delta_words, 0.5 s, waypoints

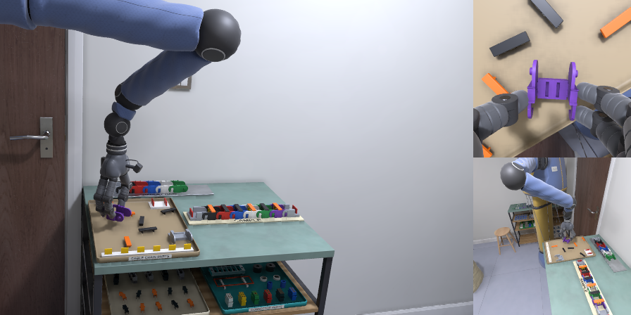R -318 646 1502, 0 100 1, -35 1 -94, 52, tips 0 -38 176, 15 37 178, -15 37 178. Base. Camera 717, 3 29 96, 100 -10 0

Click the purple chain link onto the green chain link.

R right 50 up 10 away 80 tipaway 1 ccw 9 tipright 1 close 14t500513497i500490498m500490498 B500500500
